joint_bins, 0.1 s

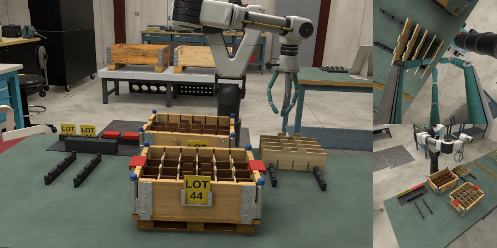R joints 96 -5 -97 102 -86 82 106, 271 190 165, 0 -1 -100, -100 -1 0, 25, tips 0 -19 199, 16 9 199, -16 9 200. Torso joints 444. Base. Camera 1520 -5 507, -94 -11 -31, -13 99 2

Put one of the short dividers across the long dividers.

124 127 123 127 123 124 128 36 128 128 128 128 128 128 128 128 128 128 128 128 128
